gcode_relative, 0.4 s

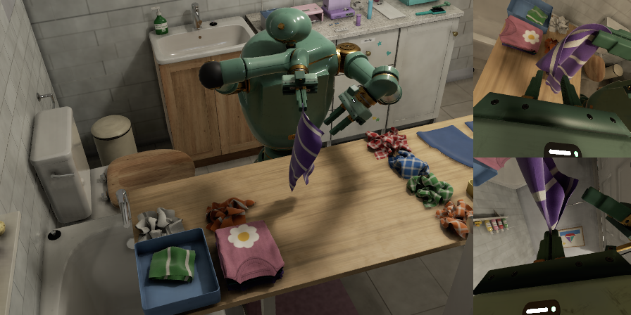R 525 -111 419, 93 -24 -28, 26 97 0, 3. L 579 -36 361, -12 -73 -67, -98 0 17, 36. Base. Camera 1736 -583 1243, -77 16 -62, 26 96 -7

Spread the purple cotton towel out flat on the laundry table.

T1 G91 G1 X0.0 Y0.0 Z0.0 A0.0 B0.0 C0.0 S3.3
T2 G91 G1 X3.5 Y-18.1 Z-17.0 A0.0 B0.1 C0.0 S35.0
